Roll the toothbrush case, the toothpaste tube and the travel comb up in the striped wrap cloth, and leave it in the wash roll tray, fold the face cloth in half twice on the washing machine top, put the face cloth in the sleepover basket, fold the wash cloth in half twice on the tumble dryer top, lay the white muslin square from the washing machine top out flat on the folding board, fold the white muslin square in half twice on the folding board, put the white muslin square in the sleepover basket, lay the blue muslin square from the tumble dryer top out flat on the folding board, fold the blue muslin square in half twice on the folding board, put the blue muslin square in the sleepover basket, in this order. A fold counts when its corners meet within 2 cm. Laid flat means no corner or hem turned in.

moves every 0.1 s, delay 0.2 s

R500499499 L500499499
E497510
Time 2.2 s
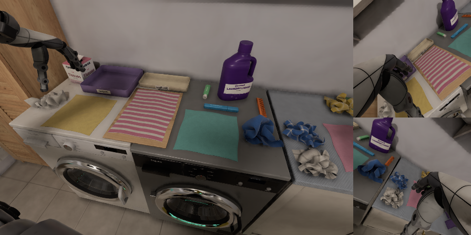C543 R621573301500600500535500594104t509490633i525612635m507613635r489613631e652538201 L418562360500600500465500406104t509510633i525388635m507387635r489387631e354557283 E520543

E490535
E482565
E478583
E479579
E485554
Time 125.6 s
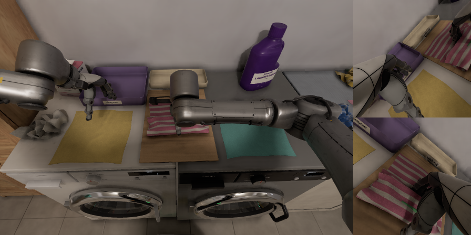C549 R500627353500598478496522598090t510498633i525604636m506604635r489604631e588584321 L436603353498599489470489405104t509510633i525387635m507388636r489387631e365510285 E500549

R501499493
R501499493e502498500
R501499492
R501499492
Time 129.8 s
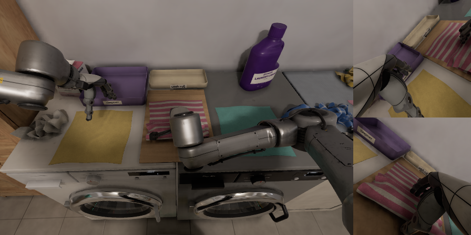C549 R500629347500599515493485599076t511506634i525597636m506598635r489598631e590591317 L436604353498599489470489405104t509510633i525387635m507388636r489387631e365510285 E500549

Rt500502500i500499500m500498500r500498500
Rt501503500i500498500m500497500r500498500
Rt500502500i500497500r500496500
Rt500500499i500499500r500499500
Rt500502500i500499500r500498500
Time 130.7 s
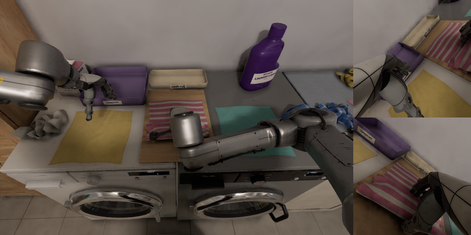C549 R500629347500599515493485599067t512510634i525593636m506593635r489592631e590591317 L436604353498599489470489405104t509510633i525387635m507388636r489387631e365510285 E500549

Rt500507500
Rt500507500i500495500m500497500r500496500
Rt500508499i500495499m500496499r500496500
R501500500t500508499i500495500r500496500
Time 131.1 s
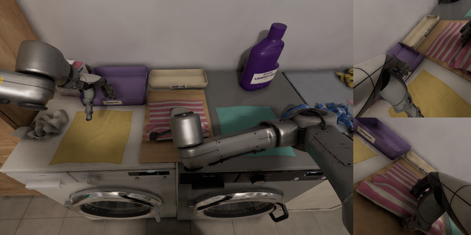C549 R500629347500599515493485599059t513515634i525590636m506590635r489588631e590591317 L436604353498599489470489405104t509510633i525387635m507388636r489387631e365510285 E500549

Rt500508499i500495500
Rt500509499m500497500r500496500
Rt500509499
Rt500509499
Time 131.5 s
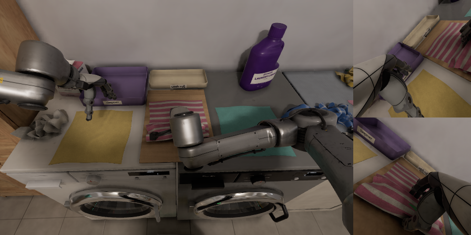C549 R500629348500599515493485599058t513514634i525589636m506589635r489587632e590591317 L436604353498599489470489405104t509510633i525387635m507388636r489387631e365510286 E500549

Rt501509499i499495500m500497500
Rt501510500
Rt501510500
Rt501510499
Rt501510499
Rt501510499
Rt501510499
Rt501510499
Rt501510499
Rt501510499
R501500499498500500500t501510499
R501499500494500500500t501510499
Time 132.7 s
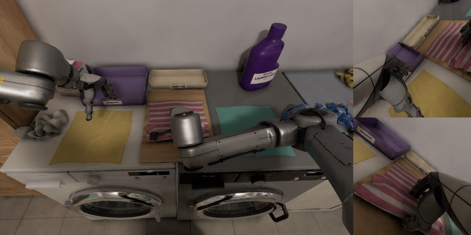C549 R500629348500599515493485599058t513514634i524588636m506589635r489586632e590591317 L436604353498599489470489405104t509510633i525387635m507388636r489387631e365511286 E500549

R501498502490501500500t501510499
R501497502488501500500t501510499
R501497502488501500500t501510499i500495499r500498500
R501496502488501500500t501510499m500497499e500491505
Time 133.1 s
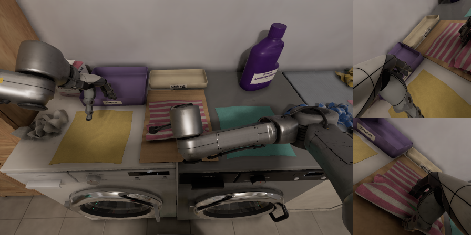C549 R500629348500600505494495600058t513514634i524588636m506589635r489586632e590590318 L436604353497599490470489405104t509510633i525387635m507388636r489387631e365511286 E500549

R501496502488500500500t501510499e500490505
R501496501488500500500t501510499i500495500m500497500e499492504
R501497501488500500500t501510499e499495503
R501497501488500501500t501510499
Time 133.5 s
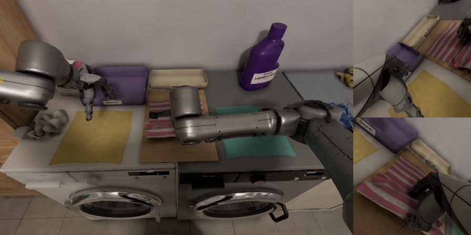C549 R500627348501599488494512599057t513515634i525588635m506588635r489586632e590586320 L436603353497599489470489405104t509510633i525387635m507388636r489387631e365510285 E500549

R501497501489500501500t501510499
R501497501489500500500t501510499
R501497501488500500500t501510499
R500497501488500500500t501510499
